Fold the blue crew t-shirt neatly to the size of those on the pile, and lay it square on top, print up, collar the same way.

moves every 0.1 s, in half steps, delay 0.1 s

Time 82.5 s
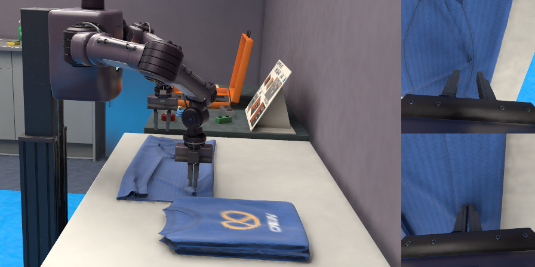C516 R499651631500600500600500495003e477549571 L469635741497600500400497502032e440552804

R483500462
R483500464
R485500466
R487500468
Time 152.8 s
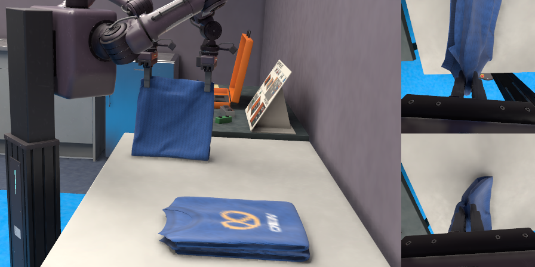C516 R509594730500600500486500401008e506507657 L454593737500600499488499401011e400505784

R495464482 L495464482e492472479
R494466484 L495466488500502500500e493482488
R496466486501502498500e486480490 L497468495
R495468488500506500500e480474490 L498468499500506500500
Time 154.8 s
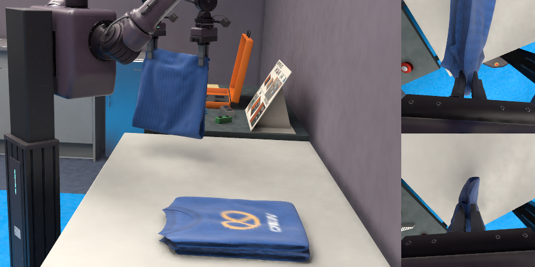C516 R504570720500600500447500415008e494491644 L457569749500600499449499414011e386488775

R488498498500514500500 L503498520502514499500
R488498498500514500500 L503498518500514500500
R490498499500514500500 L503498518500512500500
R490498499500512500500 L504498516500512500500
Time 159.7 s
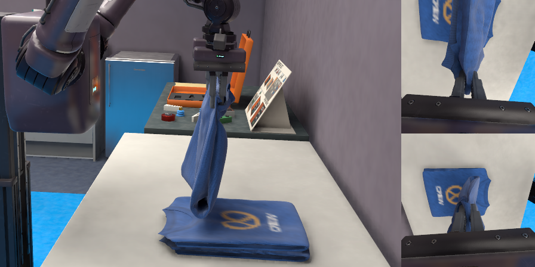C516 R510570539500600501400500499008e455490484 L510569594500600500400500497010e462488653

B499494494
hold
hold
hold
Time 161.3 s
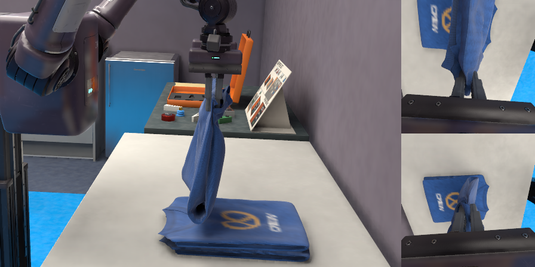C516 R509570535500600500400500501008e454490482 L510569591500600500400500498010e463487651

E583467
E585466
E564475
hold
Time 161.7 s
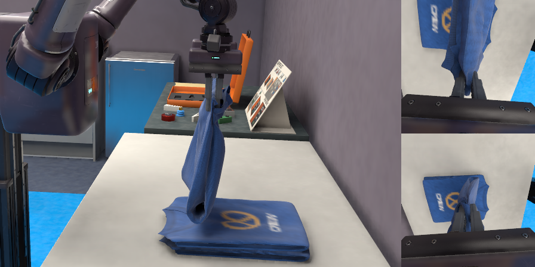C516 R509570535500600500400500501008e454490482 L510569591500600500400500498010e463487651

hold
hold
hold
hold
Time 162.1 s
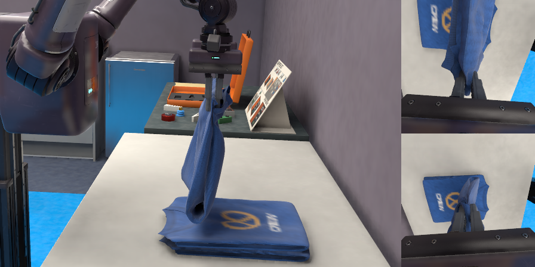C516 R509570535500600500400500501008e454490482 L510569591500600500400500498010e463487651

hold
hold
R500498500 L500498500
R512498500500500498500 L512500500500500498500
R526498502500500496500 L526500502500500496500
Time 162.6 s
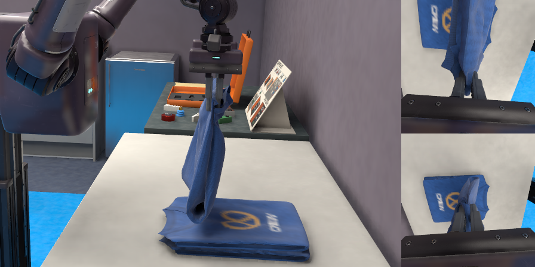C516 R510570535500600500400500501008e454490482 L510569591500600500400500498010e463487651

R534500502500502496500 L534500502500502496500
R538500502500502494500 L538500500500502496500
R540498500 L540498500500500494500
R540498500500500494500 L542498500500500494500
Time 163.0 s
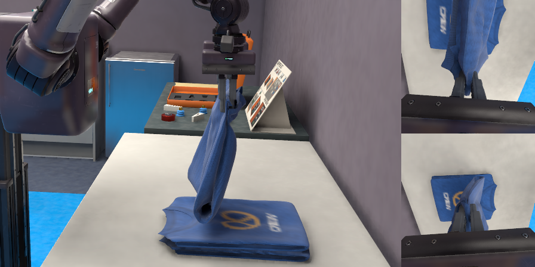C516 R520570535503600501400503501008e458491485 L520569590503600500400503498010e466488647

R544498500498500492500 L544498500500502494500
R548500500498502492500 L546498500500502494500
R550500500500502494500e522502528 L548500502500500492500
R552500500500500492500e520502528 L552500502500500492500
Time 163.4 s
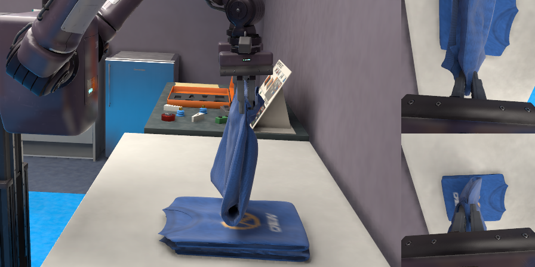C516 R529570535508600500400508501008e461491489 L529569590507600500400507499010e468489643

R554500502500500492500 L554500500500502492500
R556500500500502490500 L556502500500500492500e516510466
R558502500500502490500 L560502500500500490500e520516468
R560502500500500490500 L562502500500500490500e530528474
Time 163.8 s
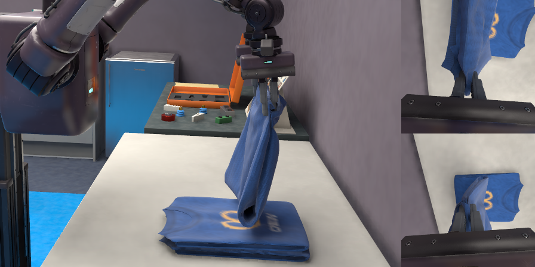C516 R542571534514599500401514502008e466492494 L543570590512599500401512499010e471491637

R562502500500500490500e538528522 L562502502500500490500e532532474
R564502500500500488500 L562502502500500488500e532534472
R560504500500500488500 L560504500500500488500e530536472
R558502500500500488500e536532524 L558504500500502490500
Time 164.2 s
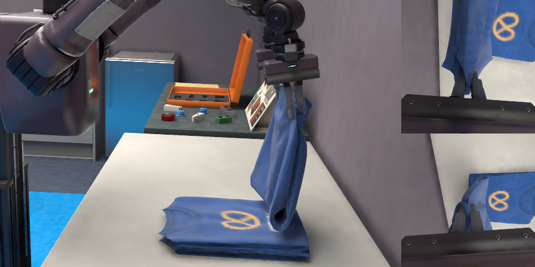C516 R557572534521598500402521501008e472497499 L557571590520598499402520499010e477497632

R556502500500500490500 L556504502500502490500
R556506498500502490500 L556506500500500490500e528542466
R556508500500500490500e534540534 L556508502500500490500e530548462
R556510502500500490500e534544536 L554510502500500490500e526552456
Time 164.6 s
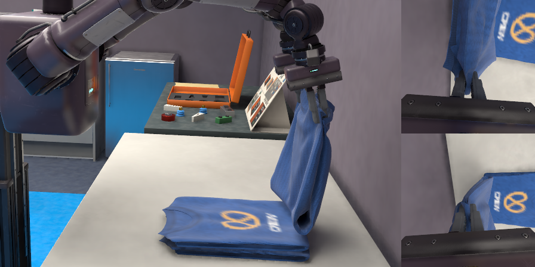C516 R571573534528596500404528502007e478502504 L571573589526597499403526499010e482504625

R550512502500500490500e530542536 L550510502500500490500e524554456
R542510500498500490500e528540532 L542512502500500490500
R530510500500500490500 L532512502500500490500
R522510500500500492500 L522510502500500492500
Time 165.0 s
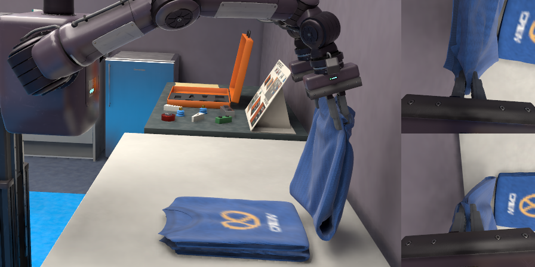C516 R583577534534594500406534501007e485511510 L583576589533594499406533499010e487515617

R516510500500502494500 L514510502500500494500
R510512502 L508514502500500496500
R508512502500500496500 L506514502500500496500
R506512502e514528512 L506514504
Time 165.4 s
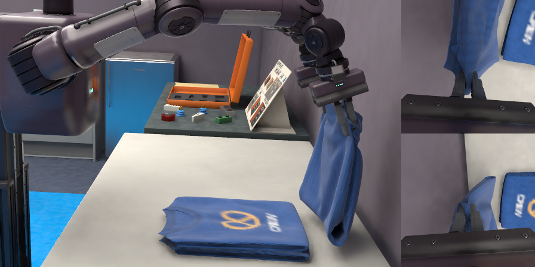C516 R586579534537593499407537502007e486514512 L587579589536593499407536499010e488518615

R504514500 L502514504
R502514500500500498500 L500516502500500496500
R500512500 L498514502
R498512500500500498500 L496512504
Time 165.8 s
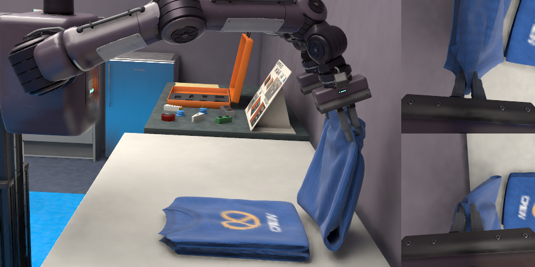C516 R589582534538593499407538501007e488517512 L589582589538593499407538499010e489520615

R498512500500500496500 L496512504500500498500
R496510500 L496510504
R496506500 L494506502500498498500
hold
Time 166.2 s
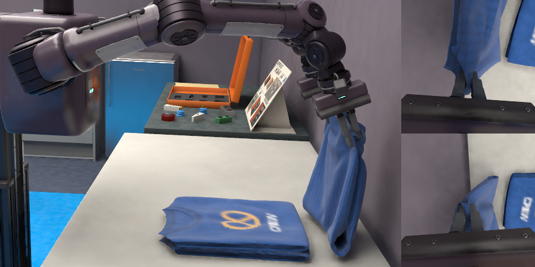C516 R589585534539592500408539501007e488518510 L589585589538592499408538499010e490521616

hold
L494498504
hold
hold
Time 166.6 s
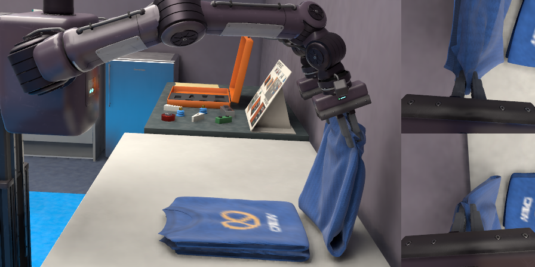C516 R589585534539592500408539501007e488518510 L589585589539592499408539499010e490521617

hold
R494498500 L492500504
R492498498 L490500504
hold
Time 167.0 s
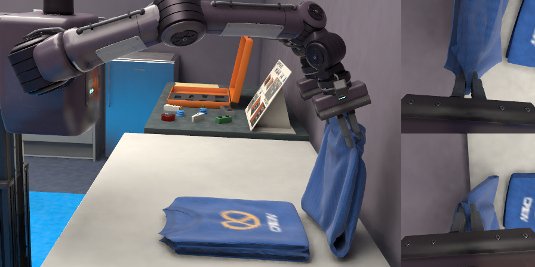C516 R589585534539592500408539501007e488518510 L589585589539592499408539499010e490521617

hold
L494498504
hold
hold
